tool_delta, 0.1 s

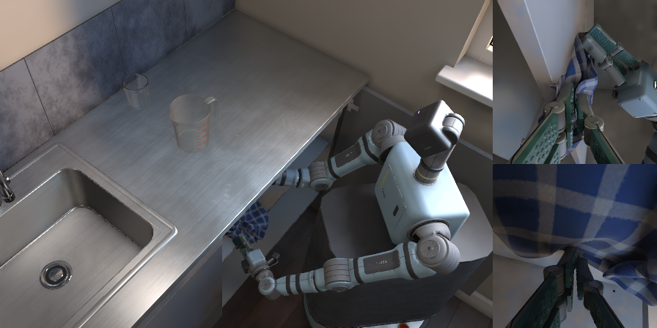R -51 1537 955, -55 73 -40, 76 25 -60, 2. L 45 1546 893, -40 20 90, -8 -98 19, 2. Camera 2090, 3 78 62, 100 -4 0

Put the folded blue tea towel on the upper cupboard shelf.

R503498503500500500504 L500498501501500500498
